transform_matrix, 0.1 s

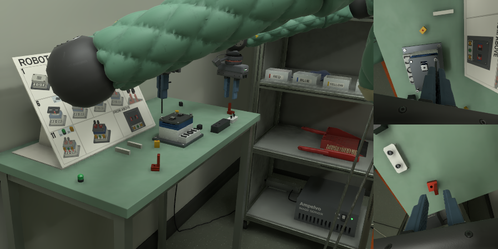R 776 -110 875, 0 0 -100, 98 21 0, 26. L 678 274 945, 0 0 -100, 100 5 0, 3. Base. Camera -242 906 1224, 74 -59 -32, -61 -79 4
right matrix: -0.211 0.977 -0.001 0.776 0.977 0.211 0.003 -0.110 0.004 0.000 -1.000 0.875; gripper: 0.026
left matrix: -0.048 0.999 0.000 0.678 0.999 0.048 0.001 0.274 0.001 0.000 -1.000 0.945; gripper: 0.003
base: 0.000 0.000 0.000

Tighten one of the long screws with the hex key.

right matrix: -0.211 0.977 -0.001 0.776 0.977 0.211 0.003 -0.110 0.003 0.000 -1.000 0.874
left matrix: -0.048 0.999 0.001 0.678 0.999 0.048 0.001 0.274 0.001 0.001 -1.000 0.946; gripper: 0.000
